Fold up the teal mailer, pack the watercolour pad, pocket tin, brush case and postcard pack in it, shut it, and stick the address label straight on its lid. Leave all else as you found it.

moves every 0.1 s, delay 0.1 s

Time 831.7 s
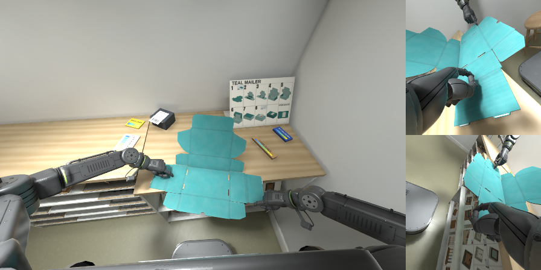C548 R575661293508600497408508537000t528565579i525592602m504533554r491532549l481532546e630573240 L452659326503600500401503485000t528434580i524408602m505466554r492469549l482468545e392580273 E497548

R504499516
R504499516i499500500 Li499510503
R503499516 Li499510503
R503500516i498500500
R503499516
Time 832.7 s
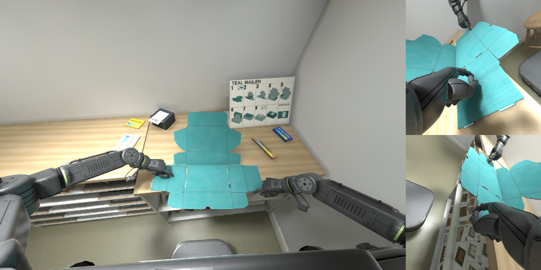C548 R577661305508600497408508537000t528565579i524591602m504533554r491532549l481532546e626582242 L452659326502600500401502485000t528434580i524407602m505466554r492469549l482468545e392580273 E497548

R502499507
Ri500501500 Li499512503
hold
Ri500501500
hold
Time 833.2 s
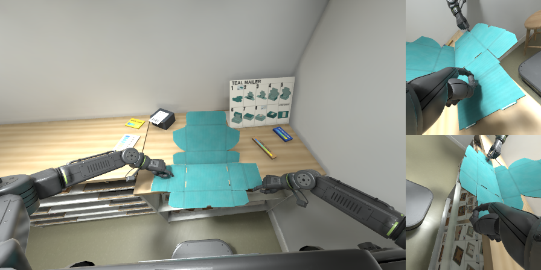C548 R578661308508600497408508537000t528565579i524593602m504533554r491532549l481532546e626583243 L452659326502600500401502485000t528434580i524407601m505466554r492469549l482468545e392580273 E497548

hold
R500501495501503502500i500501500
R500503489502505504500 Li500512503
R500505480504509507500i499500500
R500507474505512509500i500499500 Li499513504
R500508469506514511500
R500510468507515512500 Li499514504
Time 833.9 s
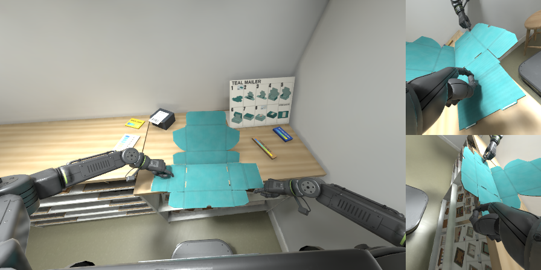C548 R578663300498600502413497548000t528565579i524593602m504533554r491532549l481532546e628578237 L452659326502600500401502485000t528434580i524407601m505466554r492469549l482468545e392580272 E497548

R495511467507515511500 Li499513504
R490513466507516510500
R483514465507516509500
R477516464508516508500
R472517463508516508500 Li499514504
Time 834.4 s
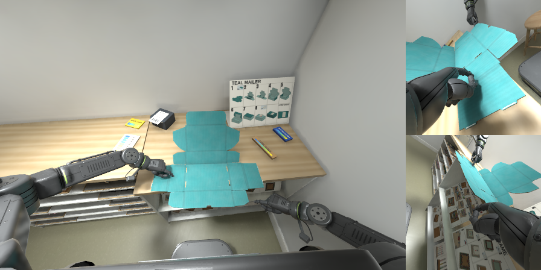C548 R574668289486598512425481563000t528565579i524593602m504533554r491532549l481532546e623583217 L452659326502600500401502485000t528434580i524407602m505466554r492469549l482468545e392580273 E497548

R468517463508515508500
R464514470507512507500
R460510478506509505500e453523460
R456506488504505503500 L498506499500501503500
R453504495503503502500
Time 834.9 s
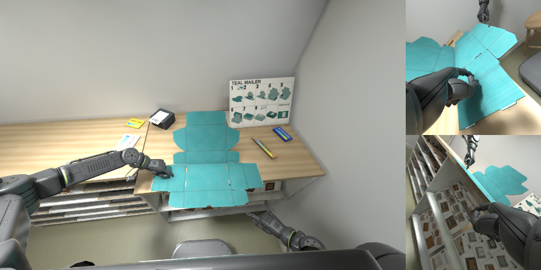C548 R561673277479595525440468573000t528565579i524593602m504533554r491532549l481532546e604594196 L452659327502600500401502485000t528434580i524407602m505466554r492469549l482468545e392580273 E497548

R450503499502501502500
R449502500502500502500
R449501500502500502500
R451501500502500502500
R451502499
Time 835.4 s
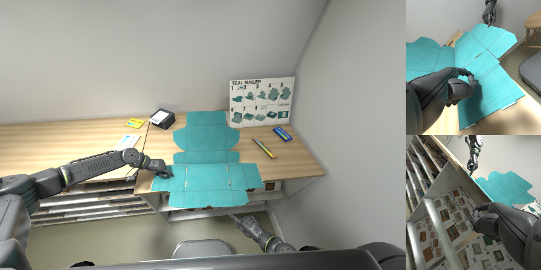C548 R538675276477593529442463573000t528565579i524593602m504533554r491532549l481532546e607599207 L452659327502600500401502486000t528434580i524407602m505466554r492469549l482468545e392580273 E497548

R450502499501499501500 Li500515503
R449502499501499501500e479525514
R448502500501499502500
R448501500502499502500
R449501502 Li499515504
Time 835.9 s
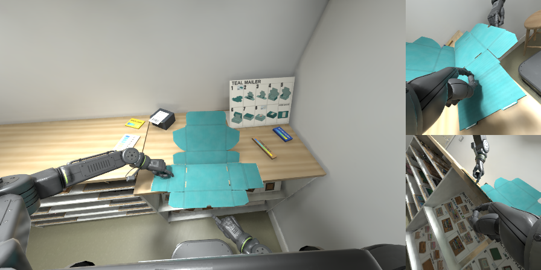C548 R520676276476592531442461572000t528565579i524593602m504533554r491532549l481532546e599610213 L452659327502600500401502486000t528434580i525408601m505466554r492469549l482468545e392580273 E497548

R454499511
R461498522501500501500 Li499516504
R470497526 Li499516504
R477497524
R486498515
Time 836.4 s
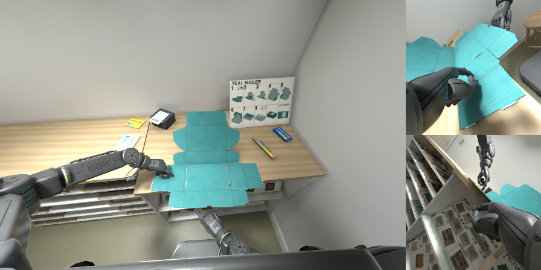C548 R504676283475591533443459571000t528565579i524593602m504533554r491532549l481532546e590618222 L452660326502600500401502486000t528434580i525407601m505466554r492469549l482468545e392580273 E497548

Li499516505
R497499502
hold
hold
Li499514504
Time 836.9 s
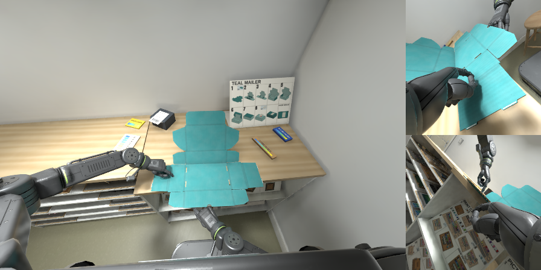C548 R501675285474591533443458571000t528565579i524593602m504533554r491531549l481532546e589619224 L452659327503600500401503486000t528434580i524408603m505466554r492469549l482468545e392580273 E497548

R500500501
R500498501
R500496501r501500500
R499492501
R499487501 Li500514503
R500484501
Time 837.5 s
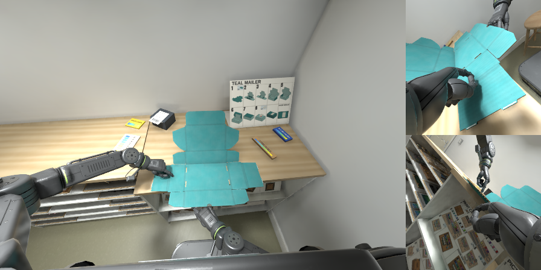C548 R501673286474591533443458571000t528565579i524593602m504533554r492531549l482532546e590619225 L452659327503600500401503486000t528434580i524408603m505466554r492469549l482468545e392580273 E497548

R501482500e509497506
R501482500499499500500r499501500
R500481501 Li499514503
R500481502499499499500r499500500
R500481503499499499500
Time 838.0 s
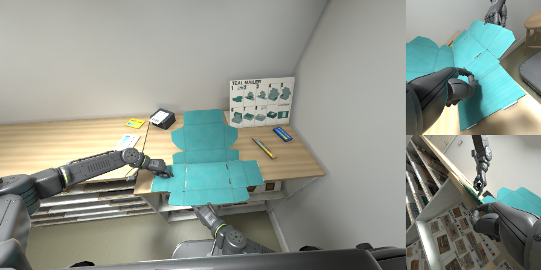C548 R501666286475591532442459571000t528565579i525591603m504533554r492532549l482532546e593617228 L452659327503600500401503486000t528434580i524408602m505466554r492469549l482468545e392580273 E497548

R500481504
R500481506499499500500i499502499e506498510
R500481507499499500500 Li500514503
R500482509499499500500
R500483510499499500500i499504498
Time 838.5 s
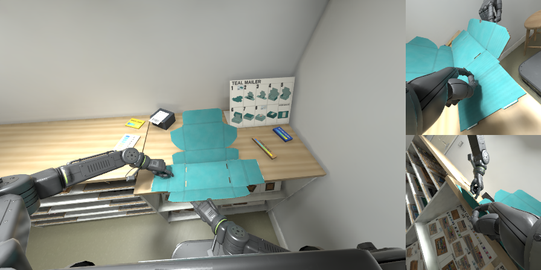C548 R501659288475592530441461570000t528565579i524589603m504533554r491532549l481532546e596617233 L452659327503600500401503486000t528434580i524408602m505466554r492469549l482468545e392580273 E497548

R500484512499499500500 Li500515504
R500486514i499505498
R499486515500499500500i499506497
R499488515499499499500i499506497
R499489516499499499500i500507497
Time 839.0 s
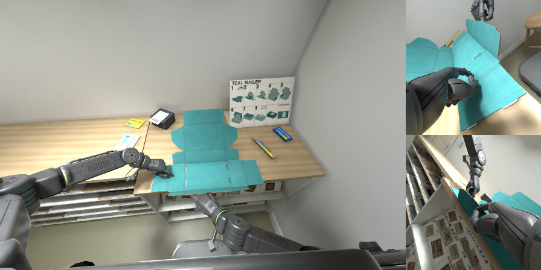C548 R501654293475593529439462570000t528565579i524589602m504533554r491532549l481532546e597616240 L452659327503600500401503486000t528434580i524408602m505466554r492469549l482468545e392580273 E497548

R499490517498499499500i500508497
R500491518497499498500e504494535
R492489516496497498500e505485561 Li500514504
R489491514495497498500e505467594
R498496516495499496500i499508497e504447611
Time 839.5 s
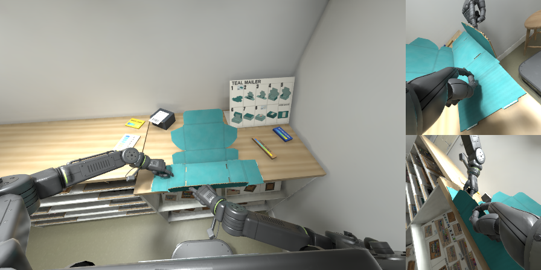C548 R498649299476594523436467569000t528565579i524590602m504533554r491532549l481532546e598612258 L452659327502600500401502486000t528434580i524408602m505466554r492469549l482468545e392580273 E497548

R507501516496501495500e500439602
R512503515e495443580
R510502510
R507501506499501498500i497505498e496477526
hold
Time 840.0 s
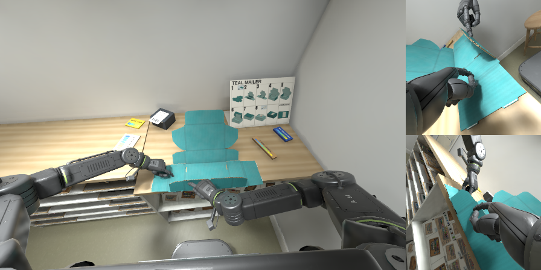C548 R501650303480596521435471570000t528565579i526597600m504533554r491532549l481532546e597594287 L452659326503600500401503486000t528434580i524408602m505466554r492469549l482468545e392579272 E497548

Ri496503499
Ri496502500
Ri495501500
Ri495499501
hold
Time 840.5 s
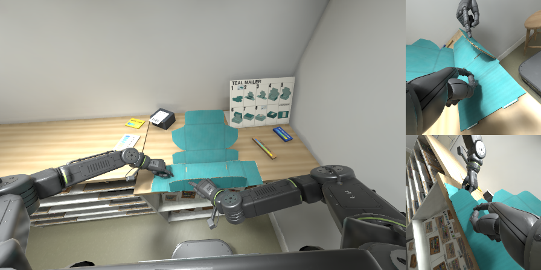C548 R501650303481596521434472570000t528565579i525597600m504533554r491532549l481532546e597593288 L452659326503600500401503486000t528434580i524408602m505466554r492469549l482468545e392579273 E497548

Ri496498501
R499500500i496497501e497497505
R495499499499498501500i496497502e485476528
R499500503498495499500i497496502e471449551
R503502509498492497500e465433558
R507503515498490496500i499498500e468434547
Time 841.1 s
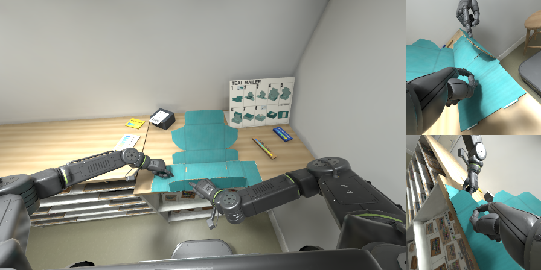C548 R500649303479596520432472568000t528565579i522592603m504533554r491532549l481532546e590582300 L452659327503600500401502486000t528434580i524408602m505466554r492469549l482468545e392580273 E497548

R507502517497490495500i499500500e476446531 Li500513503
R506502516497490496500i499499500e484458520 Li500513503
R505502515497490496500
R504503514497491497500
R503503512498493497500
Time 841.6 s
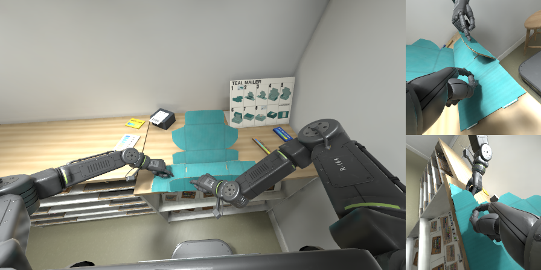C548 R502650308481597514422477557000t528565579i524592602m504533554r491532549l481532546e584566309 L452659326503600500401503486000t528434580i524408602m505466554r492469549l482468545e392580272 E497548

R502503510498495498500i498499500
hold
R501501504
Ri497500500
hold
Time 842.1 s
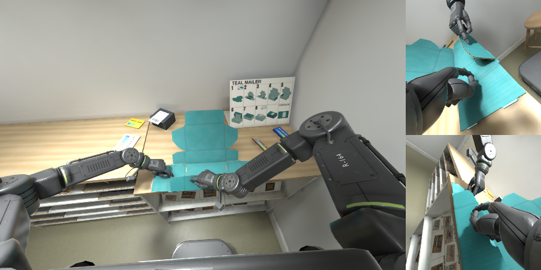C548 R503651311482598511418479553000t528565579i525591602m504533554r491532549l481532546e584563309 L452659326503600500401503486000t528434580i524408602m505466554r492469549l482468545e392579272 E497548

hold
R500502502 Li501513503
R500504503i496501500
R500505505
R500505506
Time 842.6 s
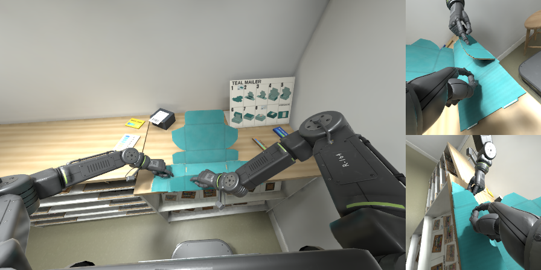C548 R502652312482598511418479553000t528565579i524592602m504533554r491532549l481532546e584563309 L452659326503600500401503486000t528434580i524408602m505466554r492469549l482468545e392579272 E497548

R500505507 Li500514504
R500505507
R500505505
hold
Li502512503
